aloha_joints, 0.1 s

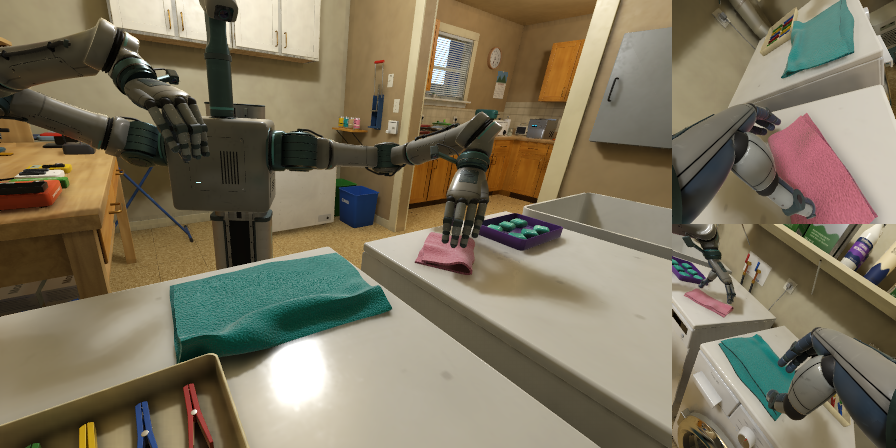R joints 126 52 91 127 88 59 -161, 389 41 203, 8 28 -96, 61 75 27, 36, tips 15 22 122, 21 73 123, 4 73 123, -13 74 120, -28 75 108. L joints 103 116 95 99 -38 -98 -14, 353 546 56, -1 1 -100, -88 47 2, 93, tips 15 15 120, 21 -110 115, 4 -112 119, -13 -112 116, -29 -108 94. Torso joints 665. Camera 936 249 284, -93 8 -35, 6 100 5
[1.796, 2.026, 1.666, 1.733, -0.670, -1.704, -0.239, 1.00, 0.015, 0.015, 0.120, 0.021, -0.110, 0.115, 0.004, -0.112, 0.119, -0.013, -0.112, 0.116, -0.029, -0.108, 0.094, 2.191, 0.912, 1.592, 2.224, 1.540, 1.028, -2.803, 0.39, 0.015, 0.022, 0.122, 0.021, 0.073, 0.123, 0.004, 0.073, 0.123, -0.013, 0.074, 0.120, -0.028, 0.075, 0.108, 0.665]

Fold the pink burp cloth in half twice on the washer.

[1.798, 2.029, 1.642, 1.739, -0.688, -1.675, -0.255, 1.00, 0.015, 0.016, 0.120, 0.021, -0.109, 0.115, 0.004, -0.111, 0.119, -0.013, -0.109, 0.117, -0.029, -0.105, 0.096, 2.191, 0.912, 1.592, 2.223, 1.540, 1.028, -2.803, 0.39, 0.015, 0.021, 0.122, 0.021, 0.074, 0.123, 0.004, 0.073, 0.122, -0.013, 0.074, 0.120, -0.028, 0.075, 0.108, 0.665]
